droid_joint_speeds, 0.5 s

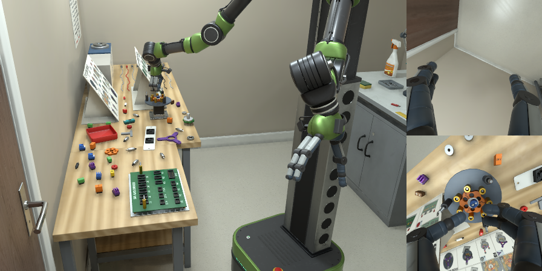R joints 44 32 45 -41 -78 -84, 439 -660 950, 0 0 -100, 65 76 0, 26, tips 0 -22 130, 12 21 130, -12 21 131. L joints 41 37 76 -30 -114 -46, 532 685 1185, 33 34 -88, -94 6 -33, 126, tips 0 75 145, 12 -74 147, -12 -74 147. Torso joints 843. Base. Camera 1101 1258 1654, -40 -81 -43, -90 44 1

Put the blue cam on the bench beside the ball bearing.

[0.00, 0.00, -0.01, 0.00, 0.01, 0.01, 0.80, 0.000, 0.000, 0.000, 0.000, 0.000, 0.000, 0.000, 0.000, 0.000, 0.00, 0.00, 0.00, 0.00, 0.00, 0.00, 0.00, 0.000, 0.000, 0.000, 0.000, 0.000, 0.000, 0.000, 0.000, 0.000, 0.000, 0.000, 0.000, 0.000]
